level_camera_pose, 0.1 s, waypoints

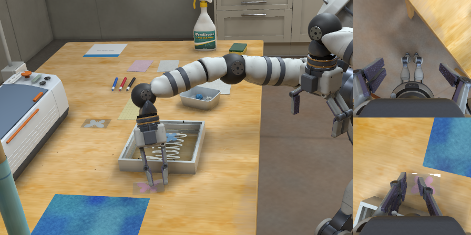R -109 744 1007, 10 89 -45, -99 6 -9, 27. L 289 555 930, 0 100 0, -57 0 82, 120. Camera 773, -4 48 87, 100 8 0
R473686502510589455401506491027 L572639482500600500443500582120

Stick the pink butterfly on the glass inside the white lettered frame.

R472686502507589455400504491026 L572639483500600500443500582120
